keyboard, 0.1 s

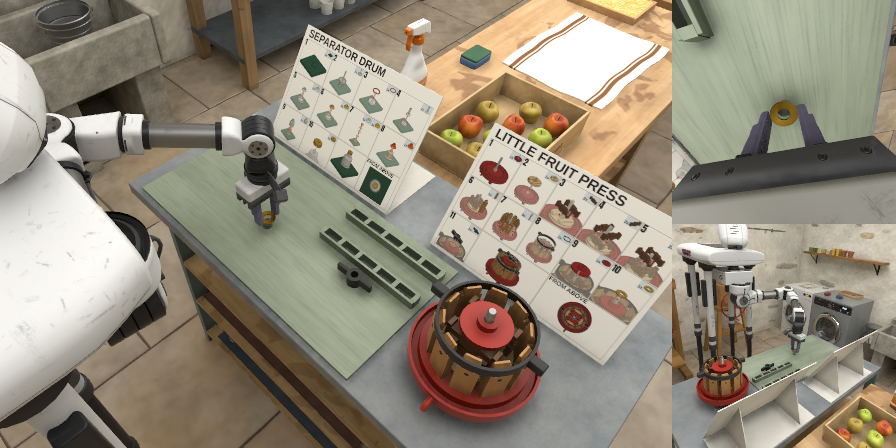R -140 883 794, 0 100 0, -71 0 -71, 37. Base. Camera 931, 1 75 66, 100 -2 0

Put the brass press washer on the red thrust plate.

> d15 r17 s13 x6
